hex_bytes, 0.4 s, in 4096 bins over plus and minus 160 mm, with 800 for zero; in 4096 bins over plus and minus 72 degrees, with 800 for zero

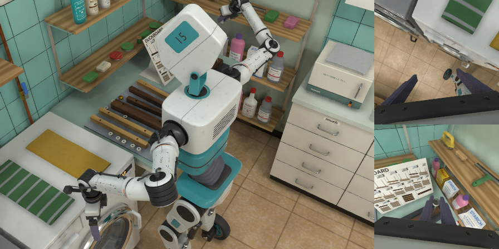R 249 1105 1963, -27 76 59, 91 1 41, 20. L -278 1307 771, 0 100 -1, -9 1 100, 128. Base. Camera 2254, 3 71 71, 100 -5 0

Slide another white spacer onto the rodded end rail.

7B0805861800800800FFF800800800800800800000800800800
